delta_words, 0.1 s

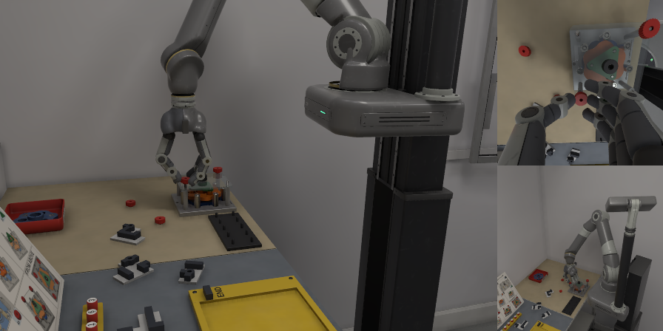R -157 360 1155, 0 100 0, 98 0 20, 19, tips 0 -20 175, 30 16 176, 0 22 178, -30 16 176. Base. Camera 467, 0 28 96, 100 -2 0

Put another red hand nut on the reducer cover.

R down 3 close 15t500505498i500500500m500491497r500500500 B500500500
